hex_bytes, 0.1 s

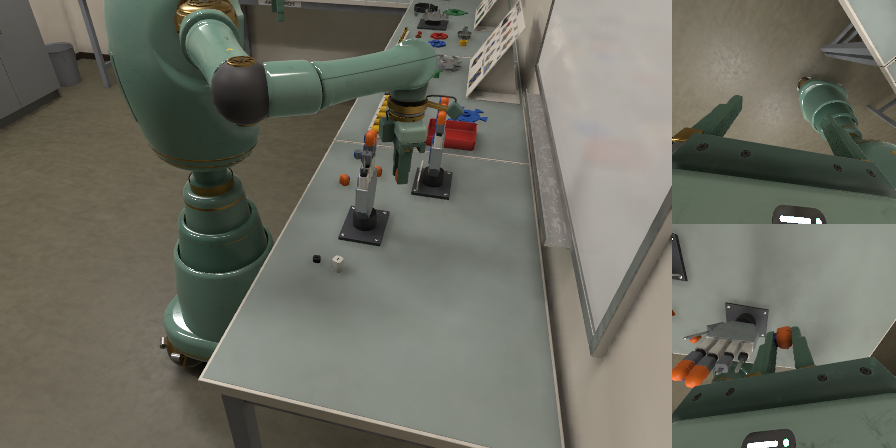R 125 483 780, 0 100 -1, 15 -1 -99, 21. L -191 407 1657, 0 100 0, 26 0 -97, 110. Base. Camera 711, 0 61 79, 100 0 0

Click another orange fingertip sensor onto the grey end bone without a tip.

7ED7BE7B97FB81471CFF4800800800800800800000800800800
